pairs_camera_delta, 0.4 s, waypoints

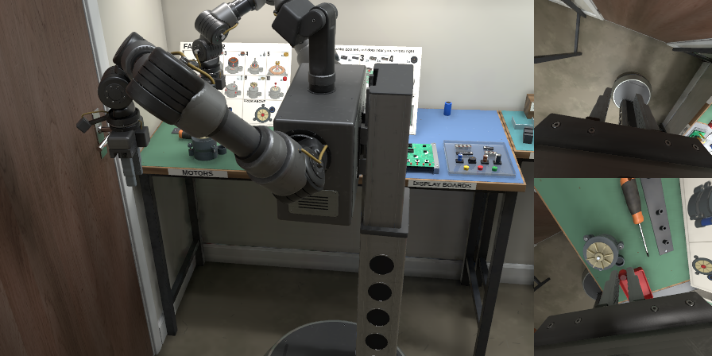R -175 -227 1973, 5 85 52, 33 -51 80, 15. L -293 -7 1324, 5 86 52, 9 -52 85, 39. Base. Camera 962, -4 -86 -51

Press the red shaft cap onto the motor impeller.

R: position x=-35 y=+41 z=-17 rotation rx=-0.3 ry=-1.5 rz=-0.4 grip=-7 | L: position x=+1 y=-1 z=+0 rotation rx=-0.4 ry=-0.6 rz=+0.0 | base forward=+0 left=+0 turn_left=+0.0
